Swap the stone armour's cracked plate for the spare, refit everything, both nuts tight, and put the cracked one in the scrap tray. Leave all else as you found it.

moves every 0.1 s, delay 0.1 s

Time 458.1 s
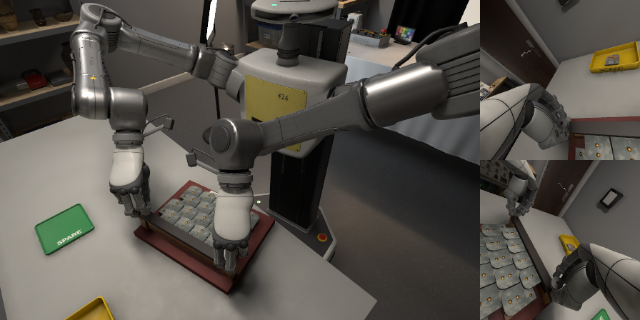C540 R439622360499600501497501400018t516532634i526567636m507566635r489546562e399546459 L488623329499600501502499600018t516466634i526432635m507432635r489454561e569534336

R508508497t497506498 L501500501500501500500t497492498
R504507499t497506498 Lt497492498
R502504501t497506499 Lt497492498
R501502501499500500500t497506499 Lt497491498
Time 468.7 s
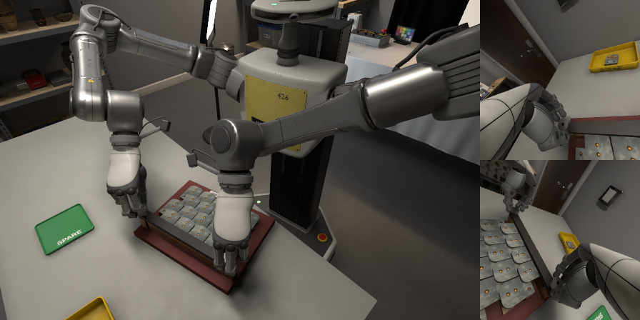C540 R435623362499600500497500400017t516534634i527568636m507566635r489547560e397548462 L488623329499600502502498600028t515471634i526428635m507427635r489457571e569534336

R501501501t499511497 Lt500502500i500498500m500498500
R501502501t499511497 L500500502
Rt499511497
Rt499511497
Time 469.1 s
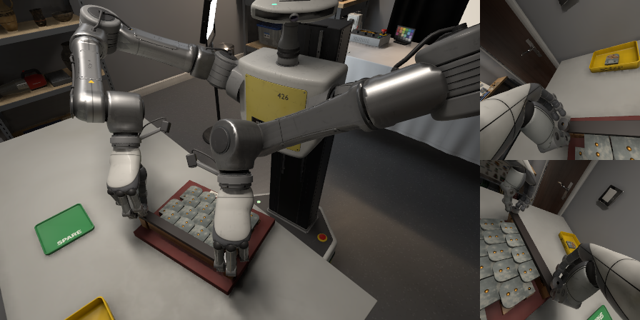C540 R435624362499600500497500400017t516534634i527568636m507566635r489547560e397548462 L488623329499600502502498600031t515473634i526426635m507425635r489457571e569534336

Rt499511497
Rt499511497
Rt499511497
Rt499511497
Rt499511497 L502499500
Rt499511497
Rt499511497
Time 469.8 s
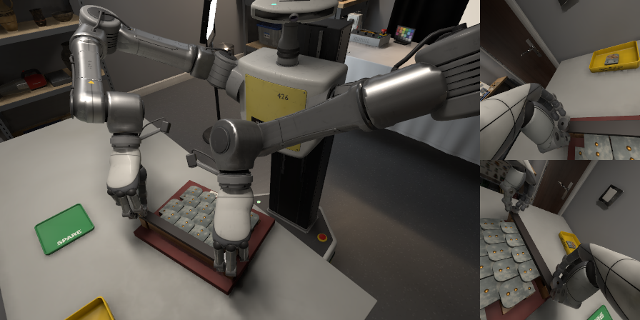C540 R435624362499600500497500400017t516534634i527568636m507566635r489547560e397548462 L489623329499600502502498600032t515473634i526426635m507425635r489457571e569534336

Rt499511497
Rt499511497
Rt499510497
Rt500505499i499498500m500497499
Rt500499500i500501500m500501500
hold
Rt500499500
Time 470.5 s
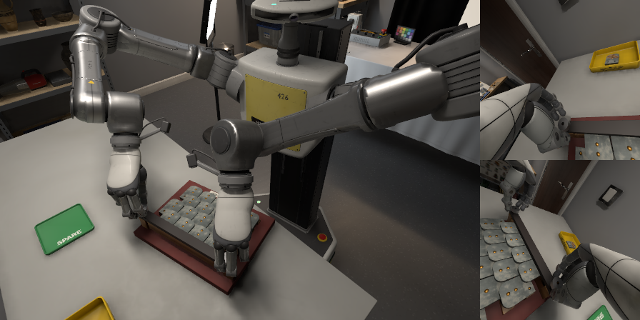C540 R435624362499600500497500400019t516533635i526569636m507567636r489547560e397548462 L489623329499600502502498600032t515473634i526426635m507425635r489457571e569534336

Ri500501500m500501500
Rt500499500i500502500m500501500
Rt499495500i500505500m500506500r500499501
R501499501500500501500m500507500r500498505
